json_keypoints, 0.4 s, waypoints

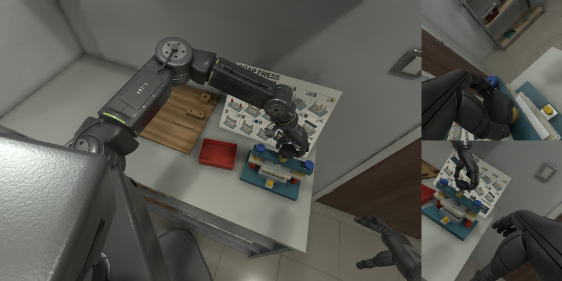R 542 -188 251, -10 26 -96, 72 68 12, 81, tips 13 -10 103, 18 89 104, 3 90 105, -11 90 102, -24 88 86. L 589 102 205, 0 2 -100, -64 77 2, 52, tips 12 -7 105, 20 -72 105, 4 -72 105, -8 -34 51, -18 -33 46. Base. Camera 187 -57 753, 29 47 -83, 88 -47 4
{"right": {"points": [553.6, -219.7, 365.9, 505.9, -222.4, 244.9, 578.3, -153.6, 256.6], "thumb": [12.6, -10.3, 103.3], "index": [17.7, 89.0, 104.3], "middle": [3.3, 89.5, 105.3], "ring": [-10.5, 89.9, 102.2], "little": [-23.6, 87.9, 85.7]}, "left": {"points": [589.0, 99.4, 325.1, 565.4, 129.3, 205.7, 611.6, 73.8, 204.5], "thumb": [11.9, -7.0, 104.8], "index": [20.1, -71.9, 105.2], "middle": [4.5, -71.9, 105.1], "ring": [-7.9, -33.6, 51.1], "little": [-17.8, -32.8, 46.3]}, "base": [0.0, 0.0, 0.000]}

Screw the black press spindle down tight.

{"right": {"points": [553.7, -220.1, 365.9, 505.9, -222.8, 244.9, 578.3, -154.0, 256.6], "thumb": [12.5, -10.3, 103.3]}, "left": {"points": [588.2, 99.4, 326.1, 544.5, 94.7, 206.1, 631.8, 105.7, 206.1], "thumb": [12.0, 0.8, 104.8], "index": [20.1, -80.4, 105.2], "middle": [5.5, -79.4, 105.2], "ring": [-7.9, -33.6, 53.6], "little": [-17.8, -32.8, 47.3]}}
